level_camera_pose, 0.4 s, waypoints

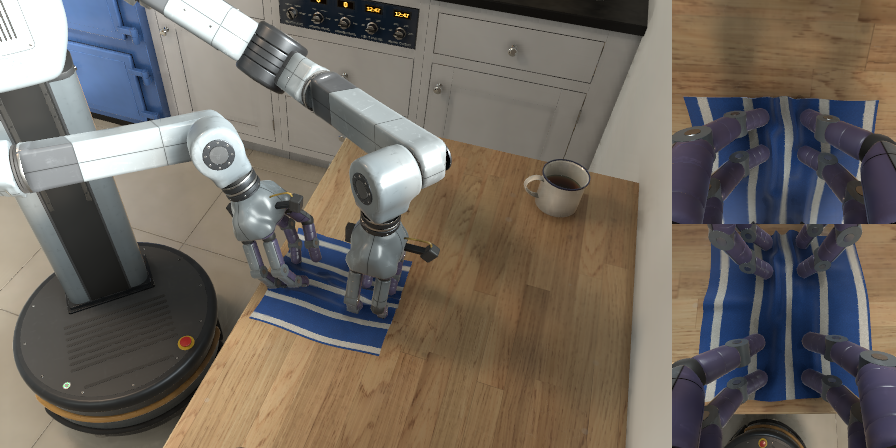R -66 818 672, 44 88 -16, -35 0 -94, 38, tips 22 -28 176, 22 29 176, -22 29 176, -22 -29 176. L 66 829 619, 0 100 0, -34 0 -94, 31, tips 22 25 176, 22 -25 176, -22 -25 176, -22 25 176. Camera 1757, 0 73 69, 100 0 0
R483705418544588484465500406038t500500500i500500500m500500500r500500500 L517707405500600500466500406031t500500500i500500500m500500500r500500500

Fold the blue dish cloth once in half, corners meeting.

R483706418544588484465500406029t500505500i500495500m500495500r500505500 L517708405500600500466500406022t500495500i500505500m500505500r500495500
